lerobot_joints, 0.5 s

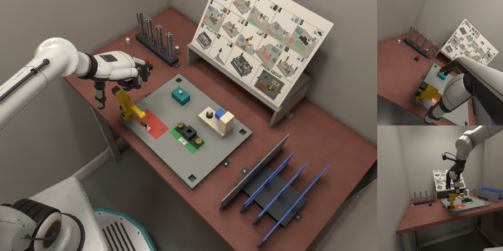R joints -40 -21 124 -39 52 27, 440 254 191, 4 -1 -100, 98 22 4, 136, tips 21 -15 175, 34 148 177, 9 149 178, -14 57 94, -30 56 84. Torso joints 425. Base. Camera 295 -378 956, 28 45 -85, 85 -52 0
{"j1.pos": -40.0, "j2.pos": -21.0, "j3.pos": 123.7, "j4.pos": -39.2, "j5.pos": 51.9, "j6.pos": 26.7, "grip.pos": 100, "thumb_x.pos": 21.3, "thumb_y.pos": -15.4, "thumb_z.pos": 175.3, "index_x.pos": 33.9, "index_y.pos": 148.5, "index_z.pos": 177.1, "middle_x.pos": 8.8, "middle_y.pos": 148.9, "middle_z.pos": 178.4, "ring_x.pos": -13.8, "ring_y.pos": 57.5, "ring_z.pos": 94.0, "little_x.pos": -30.0, "little_y.pos": 55.7, "little_z.pos": 84.4, "t1.pos": 424.7, "forward.pos": 0.0, "left.pos": 0.0, "turn_left.pos": 0.0}

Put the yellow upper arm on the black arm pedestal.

{"j1.pos": -40.0, "j2.pos": -19.6, "j3.pos": 128.4, "j4.pos": -39.8, "j5.pos": 45.7, "j6.pos": 32.3, "grip.pos": 81, "thumb_x.pos": 21.5, "thumb_y.pos": 1.8, "thumb_z.pos": 176.4, "index_x.pos": 33.7, "index_y.pos": 129.9, "index_z.pos": 177.4, "middle_x.pos": 8.8, "middle_y.pos": 131.9, "middle_z.pos": 177.7, "ring_x.pos": -13.9, "ring_y.pos": 56.8, "ring_z.pos": 93.4, "little_x.pos": -30.4, "little_y.pos": 55.7, "little_z.pos": 84.4, "t1.pos": 424.7, "forward.pos": 0.0, "left.pos": 0.1, "turn_left.pos": 0.0}
